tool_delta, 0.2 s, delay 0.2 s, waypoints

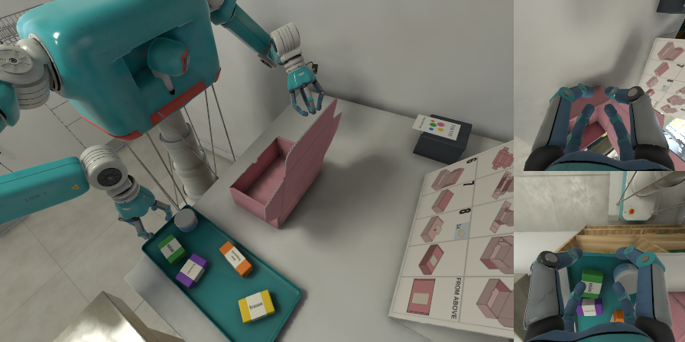R -334 534 309, -1 100 1, 99 1 16, 66, tips 0 -40 123, 40 0 123, 0 39 123, -39 0 123. L 119 469 629, 33 81 -49, 94 -26 19, 26, tips 0 20 123, 20 0 123, 0 -20 123, -20 0 123. Base. Camera 605, -8 76 64, 99 11 0

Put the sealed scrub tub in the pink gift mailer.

R505531480500500500514t500494500i506500500m500507500r493500500 L501500500t500500500i500500500m500500500r500500500 B500500500
